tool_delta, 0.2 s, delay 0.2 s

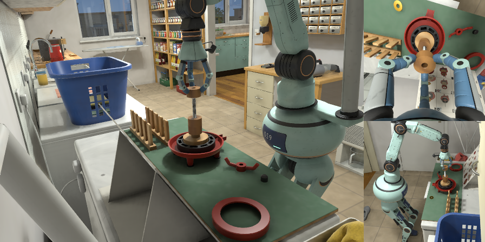R 27 215 898, 0 100 0, 16 0 -99, 41, tips 0 -27 146, 24 14 146, -26 16 146. Base. Camera 473, -2 34 94, 100 6 0

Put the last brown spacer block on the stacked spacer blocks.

R501499512500499500485t500511496i487493495m513489494 B500500500
